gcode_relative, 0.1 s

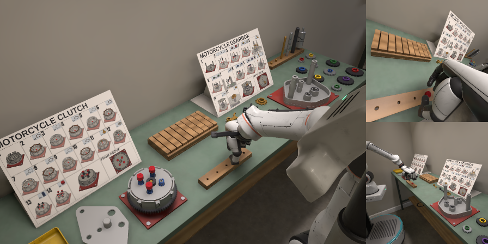R 534 -10 894, 0 1 -100, 95 -30 -1, 17, tips 24 40 154, 24 94 157, 9 62 105, -14 57 94, -31 56 84. Base. Camera -198 437 1727, 74 -26 -63, -34 -94 -1

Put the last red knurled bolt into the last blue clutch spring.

G91 G1 X1.1 Y-3.7 Z-9.6 A0.0 B0.0 C0.0 S16.8
